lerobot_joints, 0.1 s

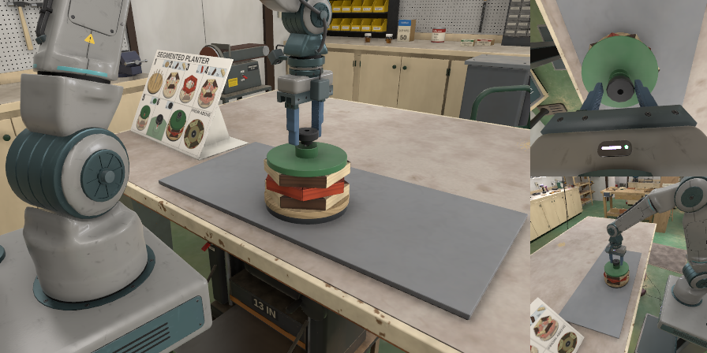R joints -23 18 -25 112 10 52 79, 500 10 169, -1 0 -100, 100 5 -1, 57. Torso joints 601. Base. Camera -54 -531 426, 58 70 -41, 76 -65 -4
{"j1.pos": -22.7, "j2.pos": 18.3, "j3.pos": -25.4, "j4.pos": 112.4, "j5.pos": 9.9, "j6.pos": 51.8, "j7.pos": 79.1, "grip.pos": 52, "t1.pos": 601.1, "forward.pos": 0.0, "left.pos": 0.0, "turn_left.pos": 0.0}

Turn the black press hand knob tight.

{"j1.pos": -17.5, "j2.pos": 17.8, "j3.pos": -19.3, "j4.pos": 112.1, "j5.pos": 7.5, "j6.pos": 51.9, "j7.pos": 51.2, "grip.pos": 52, "t1.pos": 601.1, "forward.pos": -0.1, "left.pos": 0.0, "turn_left.pos": 0.0}
